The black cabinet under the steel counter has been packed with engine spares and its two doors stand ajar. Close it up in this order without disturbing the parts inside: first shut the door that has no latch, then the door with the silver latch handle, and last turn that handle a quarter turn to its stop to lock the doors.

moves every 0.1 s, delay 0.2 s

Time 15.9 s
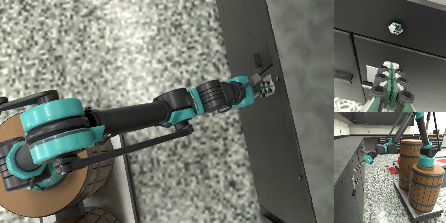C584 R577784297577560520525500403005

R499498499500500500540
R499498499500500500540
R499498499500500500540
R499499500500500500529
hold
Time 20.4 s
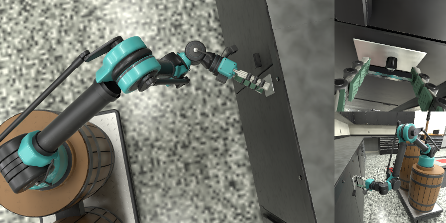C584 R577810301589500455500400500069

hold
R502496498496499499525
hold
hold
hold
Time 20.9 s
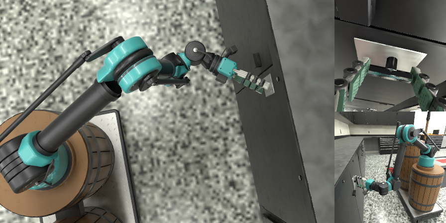C584 R577810301589500455500400501069

hold
hold
R497499501500500500500
R486499504502500503500
R475499508503500507522
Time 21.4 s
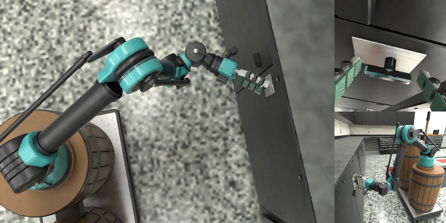C584 R577809301589498455499400504094

R469494509505498511500
R469490507506497514500
R472486504507496516500
R476484503507495516500
R477483502507494516500
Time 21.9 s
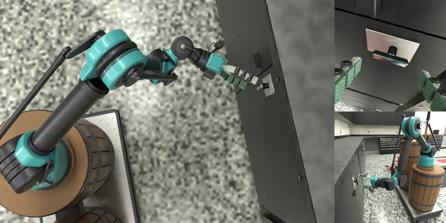C584 R563806305589520460520402496094

R478483502506494516500
R479483502506495515500
R480484502506495514500
R484487501505496511500
R488491500504497508500
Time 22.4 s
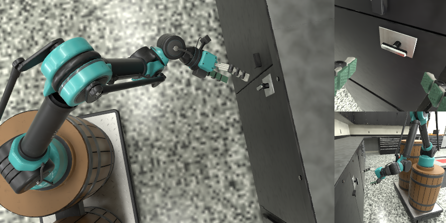C584 R551798307582549472548413489116

R494495500502498504500
hold
hold
hold
hold
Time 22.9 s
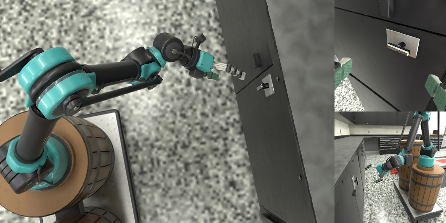C584 R548796307579556476555417487116

hold
hold
hold
hold
hold
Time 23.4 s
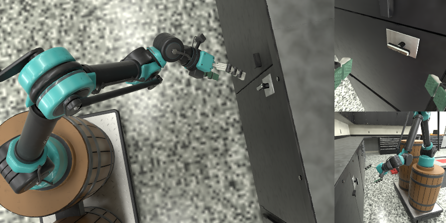C584 R548796307579556476555417487116

done
